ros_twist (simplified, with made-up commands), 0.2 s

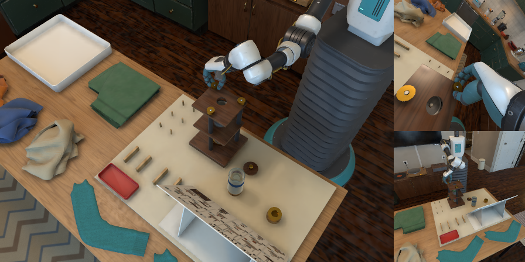R 603 -210 289, 1 0 -100, 10 -99 0, 19, tips 14 29 124, 24 63 125, 6 63 125, -10 41 56, -22 42 51. Base. Camera 1181 375 1199, -36 -44 -83, -74 67 -3

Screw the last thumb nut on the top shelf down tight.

twist: {linear: {x: 0.000, y: -0.002, z: 0.004}, angular: {x: 0.00, y: 0.02, z: -0.12}}
gripper: {position: 0.004}
thumb: {thumb_x: 0.000, thumb_y: 0.000, thumb_z: 0.000}
index: {index_x: 0.000, index_y: 0.000, index_z: 0.000}
middle: {middle_x: 0.000, middle_y: 0.000, middle_z: 0.000}
ring: {ring_x: 0.004, ring_y: 0.007, ring_z: -0.003}
little: {little_x: 0.000, little_y: 0.000, little_z: 0.000}
cmd_vel: {linear: {x: 0.000, y: 0.000}, angular: {z: 0.00}}
